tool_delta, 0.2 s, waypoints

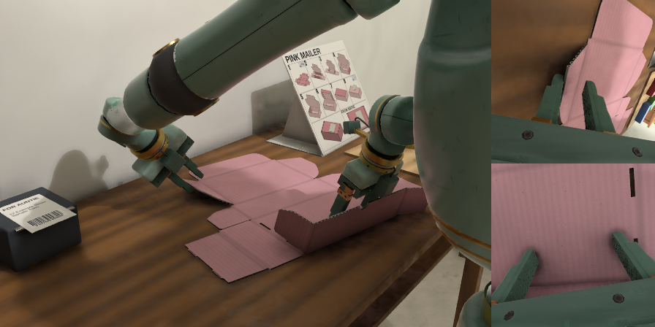R 194 446 847, -24 93 27, 75 0 66, 89. L -109 426 948, 49 74 46, 61 -66 44, 25. Base. Camera 463, 0 38 92, 100 0 0

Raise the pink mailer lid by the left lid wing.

R494499511500498499501 L501504506500500500499
